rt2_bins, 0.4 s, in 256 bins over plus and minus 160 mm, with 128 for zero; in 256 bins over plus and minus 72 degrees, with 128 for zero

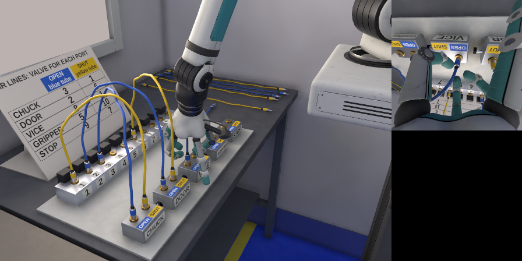R 458 209 945, 19 -17 -97, 81 58 6, 28, tips 0 -22 133, 113 -36 129, 13 18 132, -13 18 133, -112 -37 130. Base. Camera 54 900 1442, 42 -77 -47, -88 -47 -1

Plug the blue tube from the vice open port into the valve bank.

0 129 120 142 136 134 128 209 128 128 128 128 128 128 128 128 128 128 128 128 128 128 127 128 128 128
